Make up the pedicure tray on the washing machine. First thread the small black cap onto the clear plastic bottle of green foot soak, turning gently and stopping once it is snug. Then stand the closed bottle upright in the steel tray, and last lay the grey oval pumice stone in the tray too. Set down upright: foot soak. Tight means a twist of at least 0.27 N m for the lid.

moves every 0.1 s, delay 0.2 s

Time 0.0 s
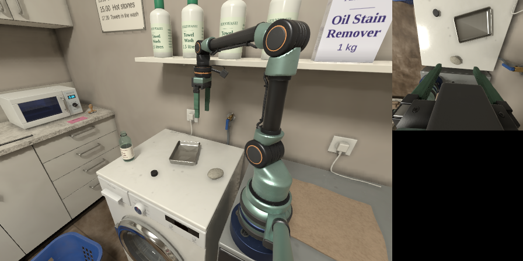C527 R510557408500600500548500588080

hold
R496500500501500501500
R490500499503500502500
R481501498505499503500
R473502497507499505500
R465503497508500507500
R457504497510500509500
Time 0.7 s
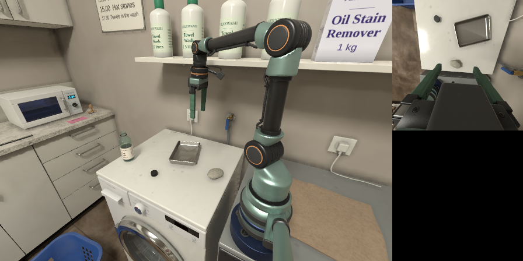C527 R504558407497600505547497588080

R453507498510500511500
R451508498509500512500
R450510498508501512500
R450512499507501513500
R452514500506502513500
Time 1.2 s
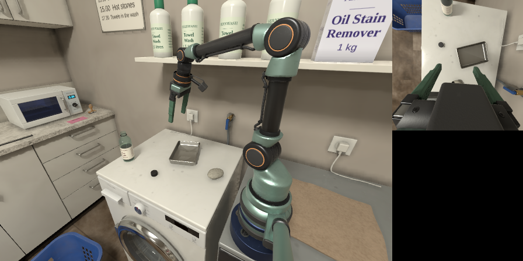C527 R481561407479595522548491587080

R453515502505502513500
R454517504505502512500
R455518505504502512500
R457519507504502511500
R459520510504501511500
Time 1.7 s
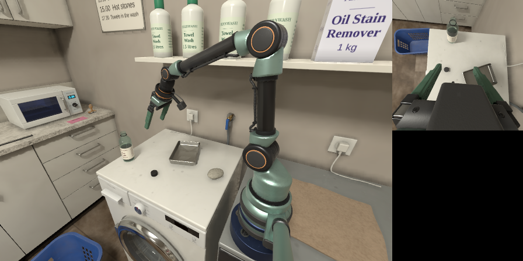C527 R457569409460586532553493585080

R460522513503501510500
R461523515503502509500
R464525517502501507500
R468528518502501506500
R473529517502501505500
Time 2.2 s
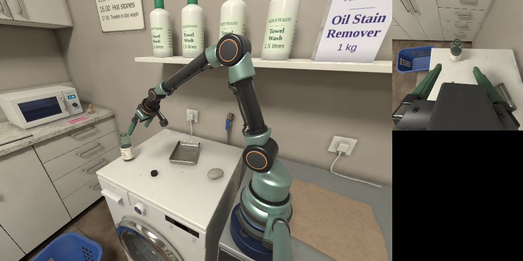C527 R435580415447576538556498583080

R479526516502501504500
R485520513501501503500
R490515510
R495510506
hold
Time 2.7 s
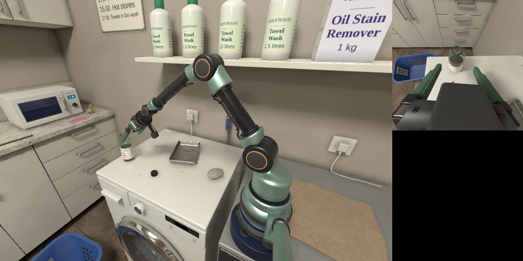C527 R424593423443571540558500582080

hold
R500500500
R498503501
R495506502500500501500
R493508504
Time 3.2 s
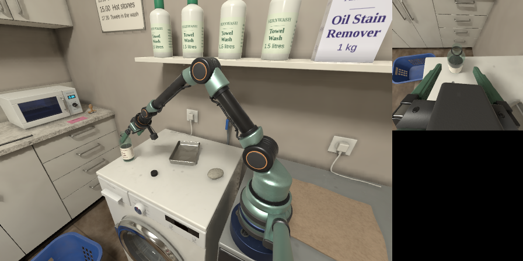C527 R423595424443571541558500582080

R491511505
R489514506
R486516507501499500500
R486516508
R486517509
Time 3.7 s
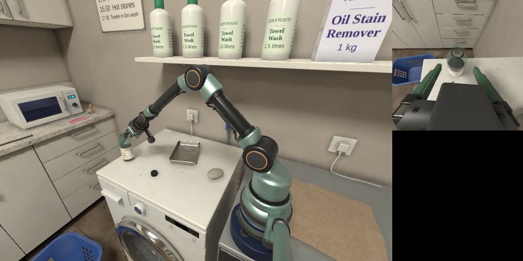C527 R418601427442571541558500582080

R486517509
R487516509
R489514508
R491511507
R493508505
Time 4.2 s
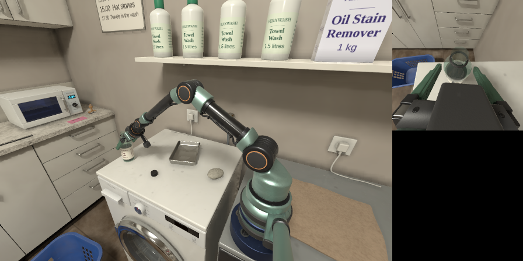C527 R411610432442570541557500582080

R495506504
hold
R499501501
hold
R500500500500500500494
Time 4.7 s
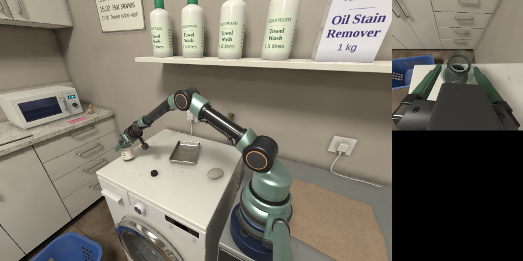C527 R408613434442570541557500582080

hold
hold
R500500500500500500494
hold
R500500500500500500494
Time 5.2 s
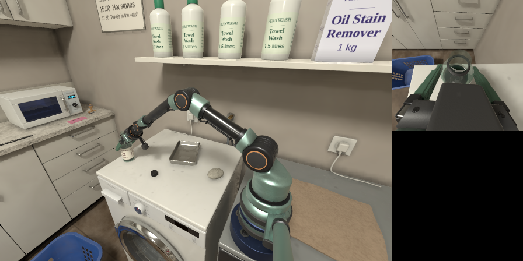C527 R408613434442570541557500582074

hold
R500500500500500500494
hold
R500500500500500500494
hold
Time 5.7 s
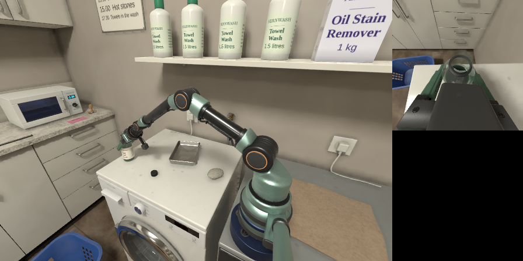C527 R408613434442570541557500582058

hold
hold
hold
R501498500
R502495500
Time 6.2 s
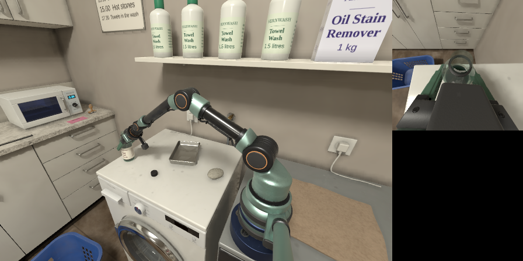C527 R408613434442570541557500582058

R502491500
R504489499500501500500
R509489499
R515491499500501500500
R520493499500502500500
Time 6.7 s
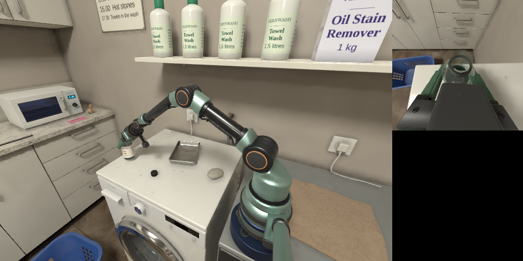C527 R409610433442570541558500582058

R523495499500502500500
R524496499500502500500
R524497500500503500500
R525498500499503500500
R525499499500503500500
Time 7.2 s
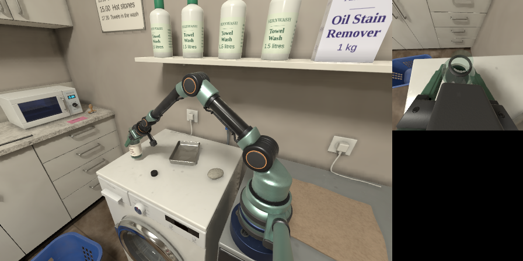C527 R421607433443570543561500580058

R525499499500502500500
R525500499500502499500
R524501499500503499500
R524501499500503500500
R525502499500503500500
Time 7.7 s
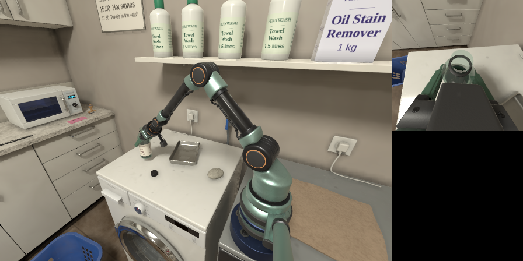C527 R434607432446570546564500577058

R525503499500503500500
R522503499500503500500
R520504499
R515505500500502500500
R510507500
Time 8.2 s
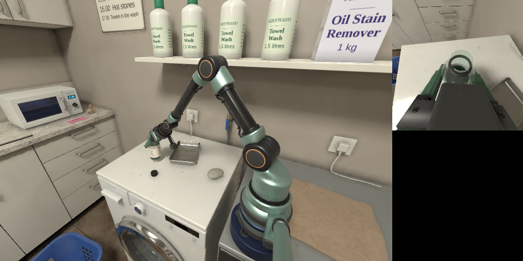C527 R446608431448570549568500573058

R506507500
R504506500
R502503500
R500500500499500500500
R500499500
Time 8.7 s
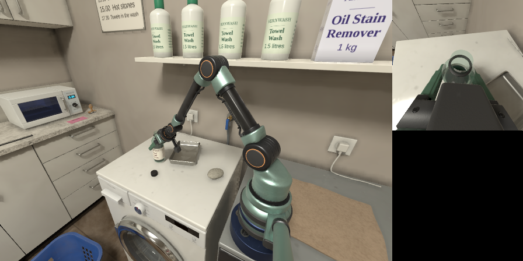C527 R451612431449570550569500572058

R500499500500500500500
hold
hold
hold
R500500500
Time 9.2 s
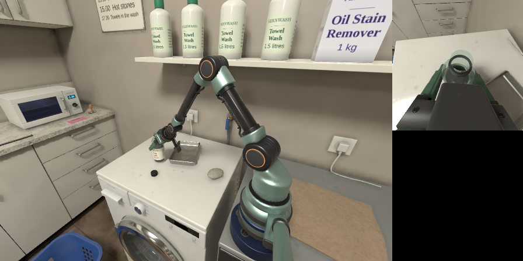C527 R451612431449570549570500572058

R500501500
R500501501
R500501501
R500502500
hold
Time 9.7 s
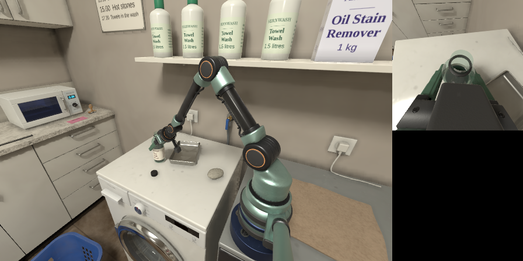C527 R451612431449570549570500572058

R500502499
hold
R500502500
R500499500
hold
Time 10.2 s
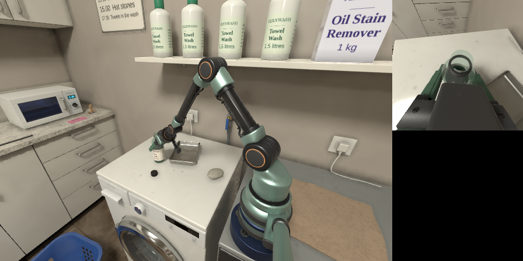C527 R450613431449570550570500572058

hold
R500500500
hold
hold
R500500500500500500522
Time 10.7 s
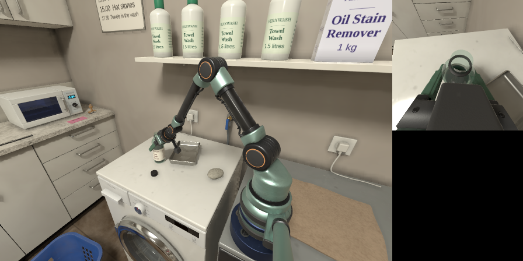C527 R450613431449570549570500572058

hold
hold
hold
hold
hold
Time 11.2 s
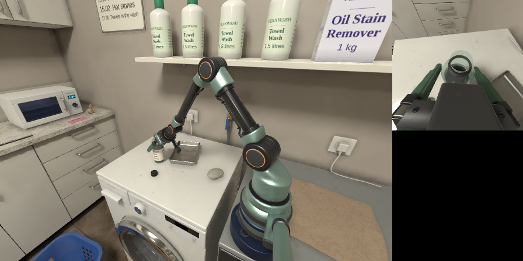C527 R450613431449570550570500572080

R501499499
R503497498
R505494496
R507491493499500499500
R509488490
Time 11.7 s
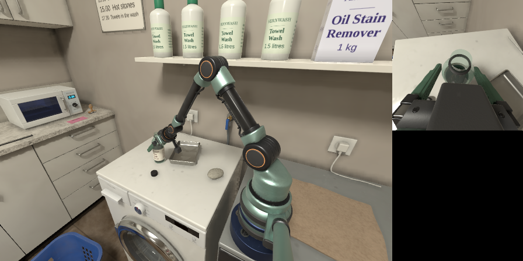C527 R451612431449570549570500572080

R512484488498500499500
R514482487498500498500
R514481487498500498500
R514483487498500498500
R512485489498500498500
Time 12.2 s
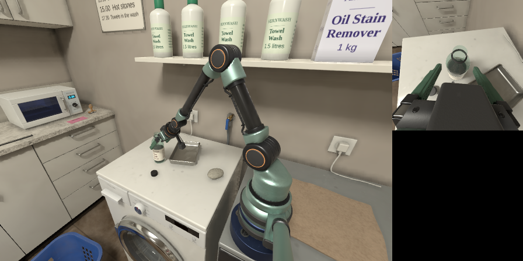C527 R457604425451573548570500572080

R509488491
R507491493499500499500
R505493495499500499500
hold
hold
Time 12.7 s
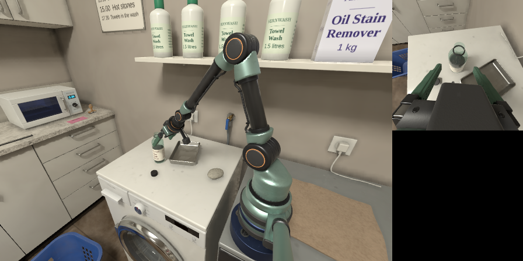C527 R463597419453575546570500572080

hold
R499500497500498498500
R498500494499496496495
R497501491498495494500
R497502489498493493494
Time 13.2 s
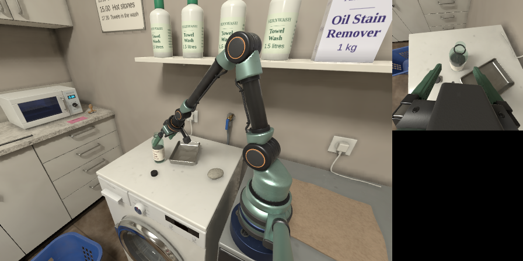C527 R463597418454577544568499573080

R496502486498490491500
R495502484498488489496
R494503484497488488500
R494504484497488488497
R495505485497487489500
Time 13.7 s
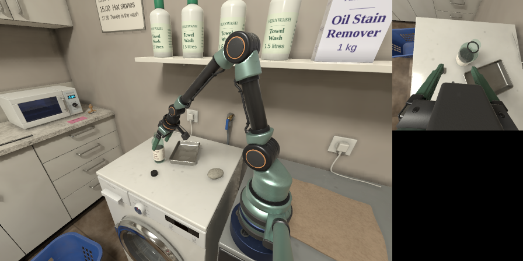C527 R461598412461585534555492583070

R496505487497487489500
R496505488497487489500
R497506489496487489495
R496510490496487489500
R495515491496487490500
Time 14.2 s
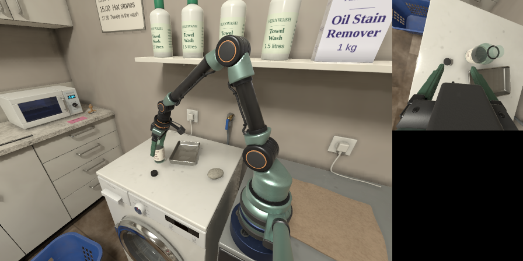C527 R458600405473594521531488594062

R495520493496487490500
R494523494496487490495
R493526495496486491500
R493528496496487491500
R494527497496488493500
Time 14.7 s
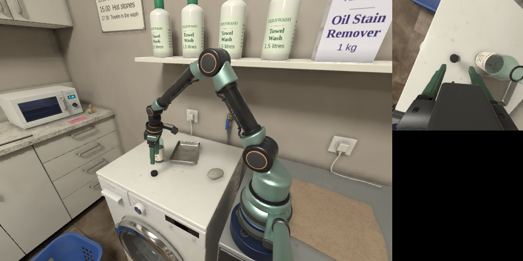C527 R455610401488599508505492600057

R496523498497490494495
R497517499497493496500
R498512499498495497500
R498506500
hold
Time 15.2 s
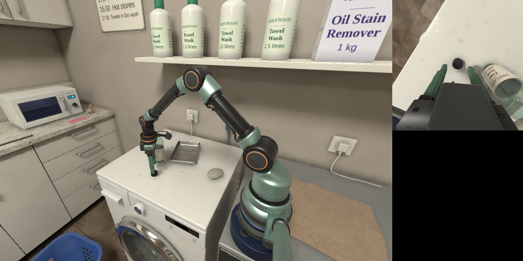C527 R453622400499600501487499599052

R500500500
hold
R500501500
R500504500
R500507501
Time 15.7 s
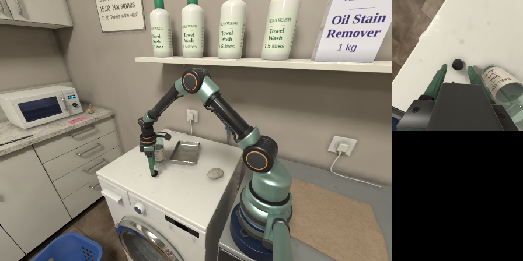C527 R453623400500600500484500599052

R501511501
R501513501
R501511501
R501509500
R500506500
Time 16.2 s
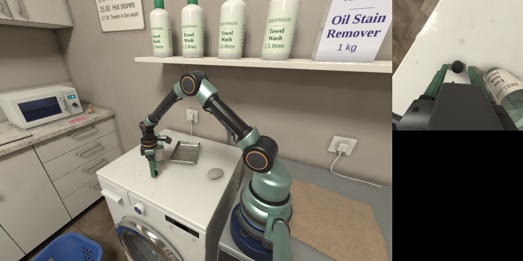C527 R453628400500600500485500599052

R500504500
hold
hold
R500500500500500500460
R500500500500500500460
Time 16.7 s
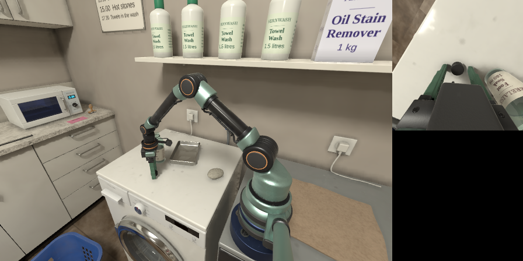C527 R453631400500600500485500599052

R500500500500500500460
R500500500500500500469
hold
hold
hold
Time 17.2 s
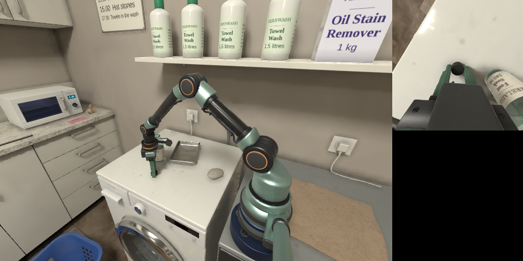C527 R453631400500600500485500599030

hold
hold
R500496500500497500500
R500492500500494500500
R500486500500491500500
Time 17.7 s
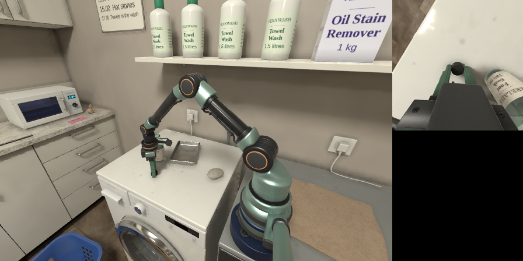C527 R453631400500600500484500599030

R500482501500489499500
R500478501500485499500
R500475502500482500500
R500474502500481500500
R500475502500481499500
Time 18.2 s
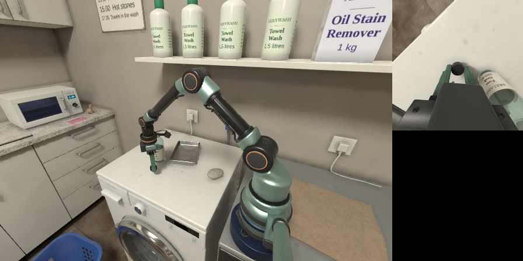C527 R453621400500600500463500593030

R500475503500482500500
R501474504500482500500
R501474503500481500500
R500475503500481500500
R500475504500481500500
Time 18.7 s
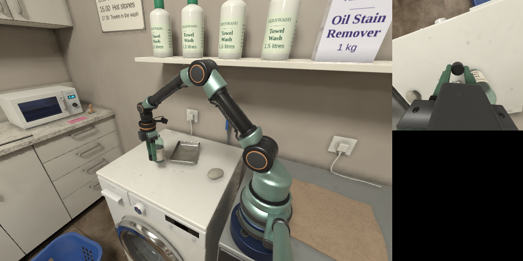C527 R453607402500600500434500575030

R500476505500481499500
R500478505500481499500
R500481505500481500500
R500483506500481500500
R501485507500482500500
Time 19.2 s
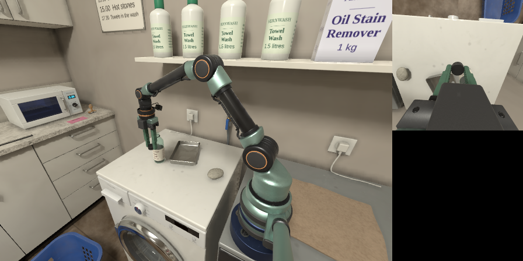C527 R453595404500600500412500547030

R501487509500482500500
R500488511500481500500
R500490513500481500500
R500490515500481500500
R500491516500481500500
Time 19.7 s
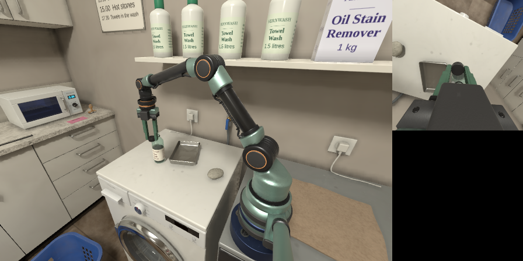C527 R453587408500600500401500514030

R500493517500481500500
R500496517500481500500
R500497517500481500500
R501499517500481500500
R501500516501482500500
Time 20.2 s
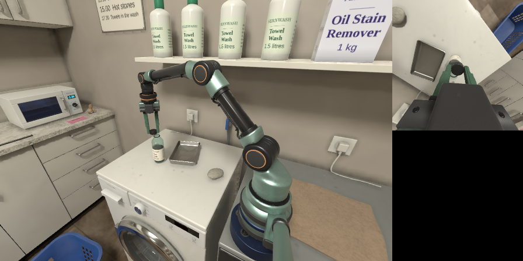C527 R454584417501600500402500478030

R500501515501484501500
R500501513500487500500
R500501509500490500500
R500500506500493500500
R500500504500496500500
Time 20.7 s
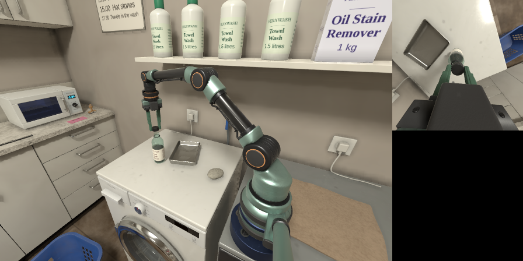C527 R454584425500600500413500451030

hold
hold
hold
hold
R500503500
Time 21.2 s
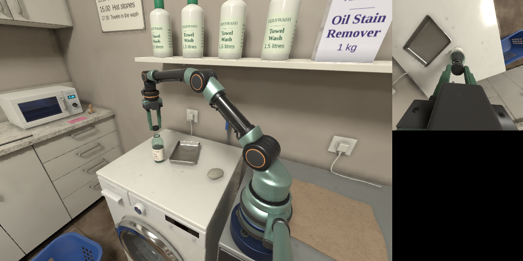C527 R454584426500600500415500447030

R500506501
R500508501
R500509501
R500508501
R500505501
